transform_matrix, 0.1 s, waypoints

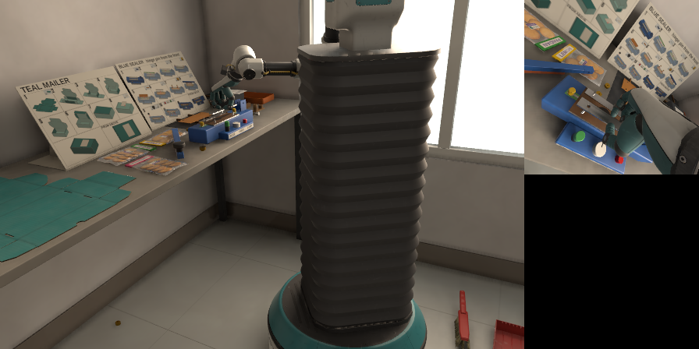R 377 -398 878, 0 0 -100, 79 -61 0, 5, tips 18 32 106, 18 61 108, 7 44 65, -10 41 58, -21 41 53. Base. Camera 397 1229 1277, -9 -92 -38, -99 12 -5
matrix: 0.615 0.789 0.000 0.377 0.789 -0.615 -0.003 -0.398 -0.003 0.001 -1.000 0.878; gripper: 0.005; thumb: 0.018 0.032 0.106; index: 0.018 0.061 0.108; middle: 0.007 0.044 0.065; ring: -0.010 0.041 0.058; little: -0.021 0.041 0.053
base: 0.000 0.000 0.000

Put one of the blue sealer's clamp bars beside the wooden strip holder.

matrix: 0.615 0.789 -0.002 0.377 0.789 -0.615 0.004 -0.398 0.002 -0.004 -1.000 0.881; gripper: 0.000; thumb: 0.018 0.034 0.105; index: 0.019 0.055 0.106; ring: -0.011 0.042 0.057; little: -0.021 0.040 0.053
base: 0.000 0.000 -0.001
